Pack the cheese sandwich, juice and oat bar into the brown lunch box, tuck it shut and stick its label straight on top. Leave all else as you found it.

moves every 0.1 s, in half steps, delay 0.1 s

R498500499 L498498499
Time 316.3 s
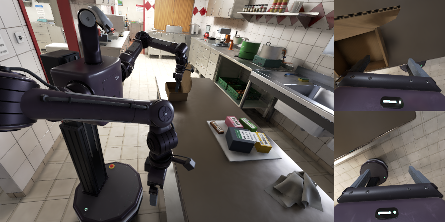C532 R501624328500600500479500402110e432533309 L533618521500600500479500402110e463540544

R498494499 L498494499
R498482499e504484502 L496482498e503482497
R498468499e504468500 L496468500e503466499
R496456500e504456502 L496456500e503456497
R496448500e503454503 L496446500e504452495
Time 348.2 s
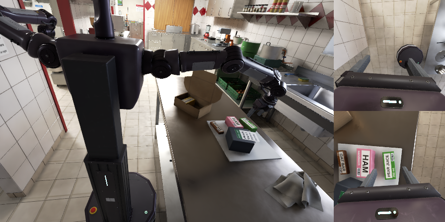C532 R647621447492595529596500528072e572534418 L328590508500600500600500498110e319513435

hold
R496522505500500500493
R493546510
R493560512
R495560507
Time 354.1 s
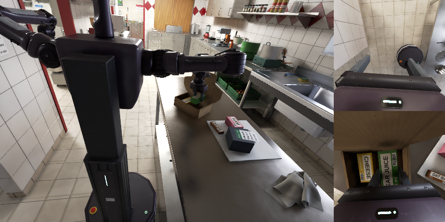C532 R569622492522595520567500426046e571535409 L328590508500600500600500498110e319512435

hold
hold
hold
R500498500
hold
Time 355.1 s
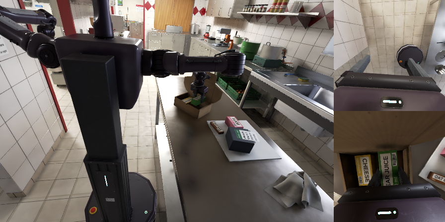C532 R571627493522596519566500425046e572537412 L327590508500600500600500498110e319512435

R504560502
R500548500
R499534497
R497524497
R499512497
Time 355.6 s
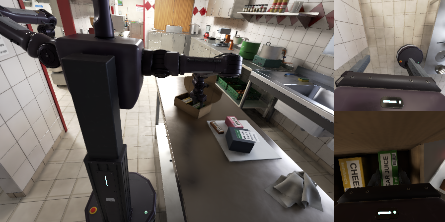C532 R573642495522596519566500425046e573540417 L328590508500600500600500498110e319512435

hold
hold
hold
R501498498
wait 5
R499498497
hold
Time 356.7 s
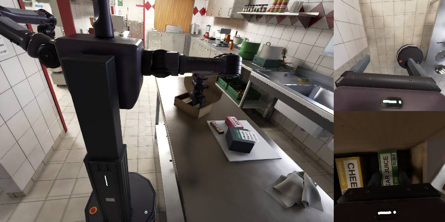C532 R572644495522596520566500425046e573541418 L328590508500600500600500498110e319512435

R499498497500500500514
R499500497
R499502497
hold
R499500497
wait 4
R499500497
R499494497
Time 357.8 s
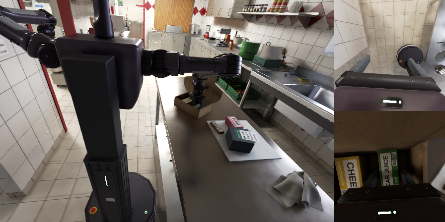C532 R572644495522596519566500425060e573541418 L328590508500600500600500498110e319512435

R497472497
R496446494
R491422490
R491408485500498500500
R494408469497490501500
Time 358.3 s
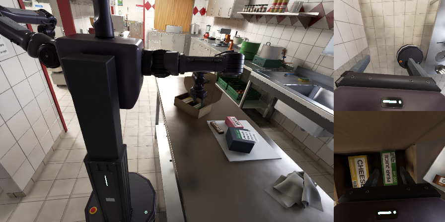C532 R571631493522595520567500425060e572537414 L328590508500600500600500498110e319512435

R497418451496480500500
R502438434495472502500
R508456425495468502500e464462420
R513470427495466502500
R517478433495464502500
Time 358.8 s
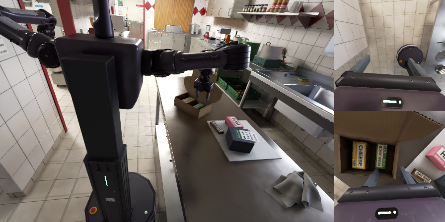C532 R572613478517596521582498443060e566526395 L327590508500600500600500498110e319512435

R520488437495464502500
R523498440497464503500
R529504443497464503500
R531508442497466501500
R530512443499466502500
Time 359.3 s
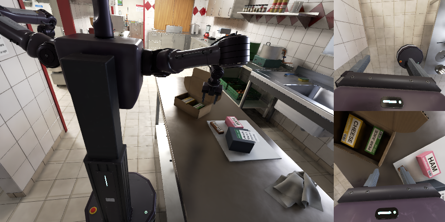C532 R579612462508597521596498474060e555519380 L327590508500600500600500498110e319512435

R532516444499464502500
R534520445499464502500
R535522443500464500500
R533522442500464500500
R532520446502466501500
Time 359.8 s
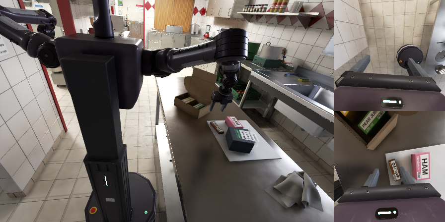C532 R588617447499598522600499508060e550516376 L328590508500600500600500498110e319512435

R527516457502474501500
R518512468500482500500
R507506483500490500500
hold
hold
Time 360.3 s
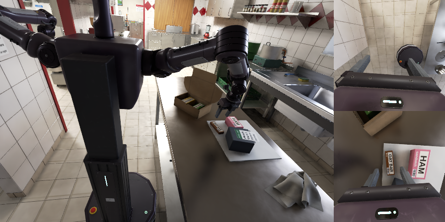C532 R593621439494597522597500526060e550514377 L328590508500600500600500498110e319512435

R498498499500500500492
hold
hold
hold
hold
hold
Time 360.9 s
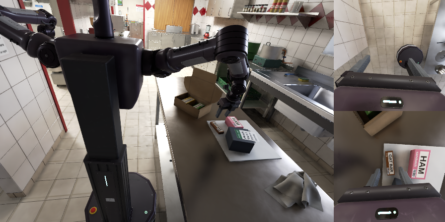C532 R593621439494597522597500526052e550514377 L328590508500600500600500498110e319512435

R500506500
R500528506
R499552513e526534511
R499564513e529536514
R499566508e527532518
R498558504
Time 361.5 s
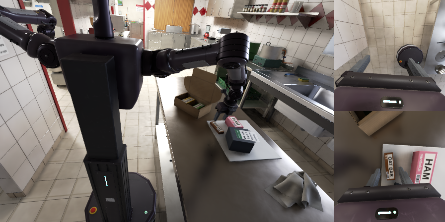C532 R593631441494597522597500526052e555519380 L328590508500600500600500498110e319512435

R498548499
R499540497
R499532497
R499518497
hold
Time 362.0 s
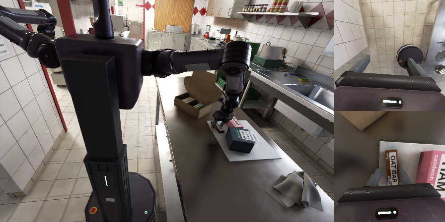C532 R593644442494597522597500526052e560525384 L328590508500600500600500498110e319512435

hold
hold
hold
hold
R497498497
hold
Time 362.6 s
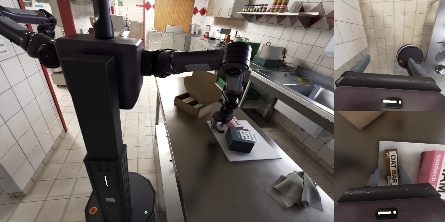C532 R593645442494597522597500526052e560525384 L328590508500600500600500498110e319512435

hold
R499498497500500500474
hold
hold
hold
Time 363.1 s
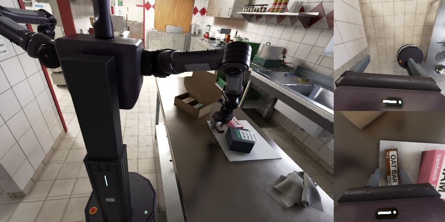C532 R592644442494597522597500526052e560525384 L328590508500600500600500498110e319512435

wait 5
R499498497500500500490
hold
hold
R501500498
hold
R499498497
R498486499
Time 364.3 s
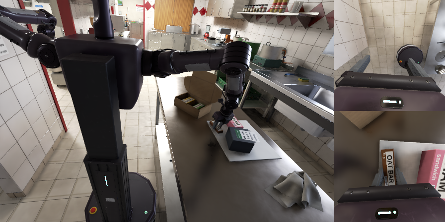C532 R593644441494597522597500526033e560525384 L328590508500600500600500498110e319512435

R500466500
R501442503
R503420508500502500500
R500416520500510500500
R495428533500520500500
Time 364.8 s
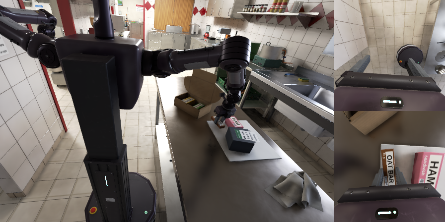C532 R593633443494597522597500525033e556520381 L328590508500600500600500498110e319512435

R484452543497526501500
R478476547497530501500
R474490552498534499500
R472494551500534500500e519524512
R470496550500534500500e522526516
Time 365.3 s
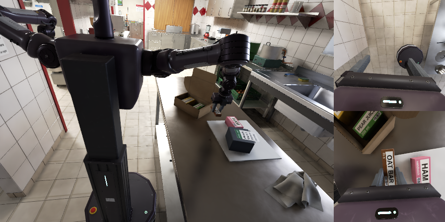C532 R589621455500598520600500500033e556520381 L328590508500600500600500498110e319512435

R470496550500534500500
R470498550500534500500
R472498551500534500500
R472498551500534500500
R470500550500534500500
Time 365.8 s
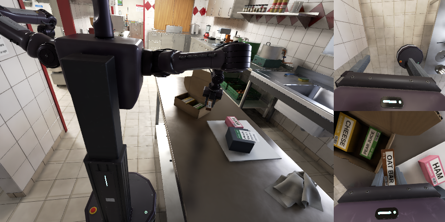C532 R581621469507598519595500468033e562526388 L328590508500600500600500498110e319512435

R473500549501534498500
R473500549503534499500
R474500552503534499500
R476502553503534499500
R481502546503530499500
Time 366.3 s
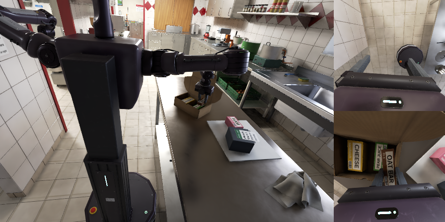C532 R573621483513598517579499439033e569532401 L328590508500600500600500498110e319512435

R483500534503522499500
R490498519503514499500
R495498507
hold
hold
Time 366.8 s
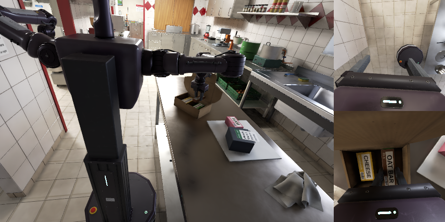C532 R569622492517597515567500426033e572537411 L328590508500600500600500498110e319512435

hold
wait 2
R501500498
hold
hold
R501502498
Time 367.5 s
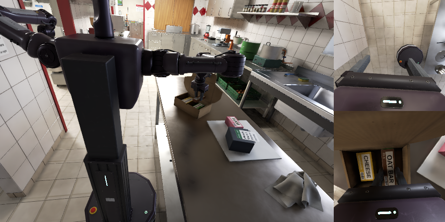C532 R569622492517597516567500426033e572537411 L328590508500600500600500498110e319512435

R504524502
R504546506
R505552504
R506546502
R503536499500500500500
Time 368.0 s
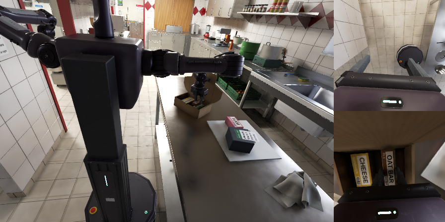C532 R570631493517597515567500426033e572539414 L328590508500600500600500498110e319512435

R502526496
R500514496
hold
hold
hold
R499500497500500500515
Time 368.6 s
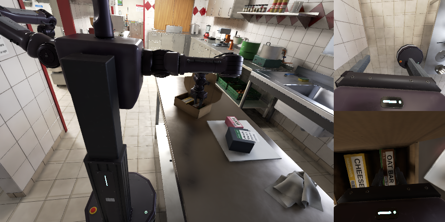C532 R571636493517597515567500426033e573540415 L328590508500600500600500498110e319512435

hold
hold
hold
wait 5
R500498500
R499486497
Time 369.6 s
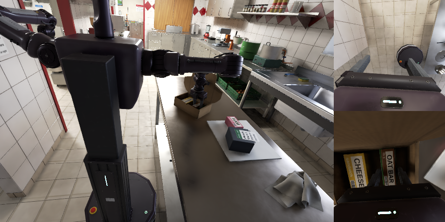C532 R571636493517597515567500426048e573540415 L328590508500600500600500498110e319512435

R496468494
R492450492
R492438488
R490444487
R489460489
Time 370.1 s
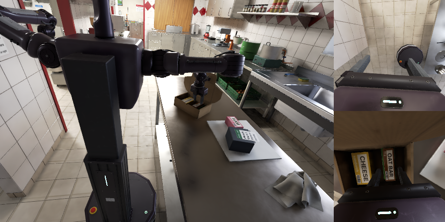C532 R569627492517597515567500426048e572537412 L328590508500600500600500498110e319512435

R492478494
hold
hold
R502500496
hold
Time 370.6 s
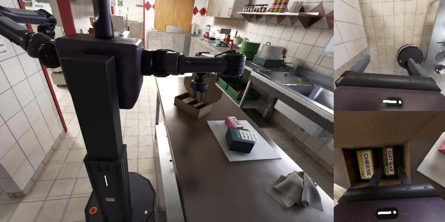C532 R568621491517597515567500426048e572537410 L328590508500600500600500498110e319512435

B500500497
B501501490
B503502479
B504502467
B505503457
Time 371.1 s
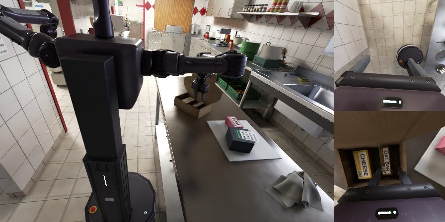C532 R570621487517597515565500424048e571537407 L330590512500600500600500495110e319512440

B507504448
B508504440
B508505433
B509505429
R499498497 B510505425
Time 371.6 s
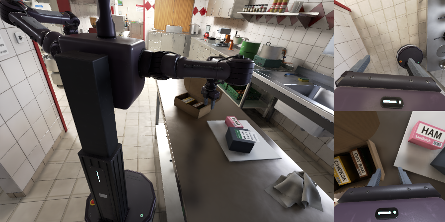C532 R582621462520597511547500412048e567537384 L353590537500600500597500475110e327512468

B510505422
B510505422
B510505424
B509505427
B508505432
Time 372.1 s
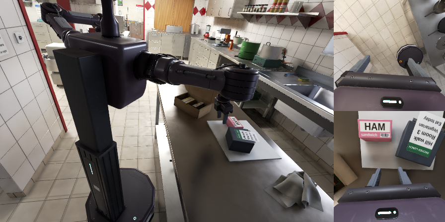C532 R591621425522597504520500402048e553536354 L393590562500600500585500448110e348512504

B508505438
B507504446
B505503454
B504502464
B503502475
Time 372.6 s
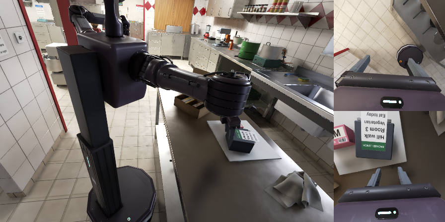C532 R589621395523597499497500400048e537536334 L427590573500600500571500430110e371512526

B502501487
hold
hold
hold
hold
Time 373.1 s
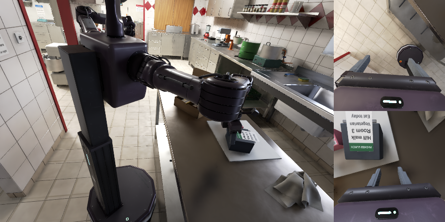C532 R588621389523597498493500400048e533536330 L435590574500600500568500427110e376512531

hold
R504494517509490499492 L514500497502510490460e495500496
R508488534519478497500 L529500497504520480460e485500489
R509484541524474495500 L534498497504524476460e481504490
R508484543526474496500 L534496497505526474460
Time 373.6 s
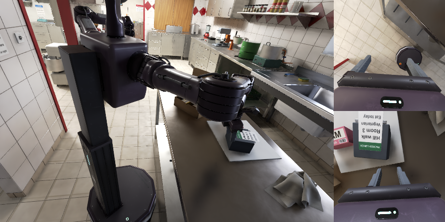C532 R590620394523597509503509400040e531536330 L439590574509600501560495420097e374513529

R507486544526472496500 L535498495506526474460
R507486544525472493500 L536500498508526475464
R509484545525474491500 L538498499510526476500
R509482545525474491500 L536496498511524474500
R510482543524476489500 L536496498511524474500
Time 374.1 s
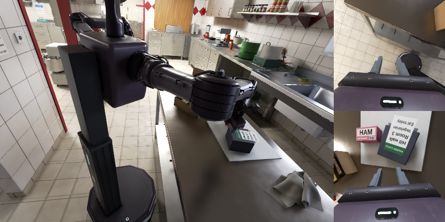C532 R592616407522590538529531409040e527534327 L449590574533594503537491408040e367522528

R506484542525476487500 L536496496513524475500
R507482544525476487500 L536496496515522476500
R508482543525476487500 L536494496516522477500
R508482543526476485500 L535496495517522475500
R509482541526478485500 L535496495517522475500
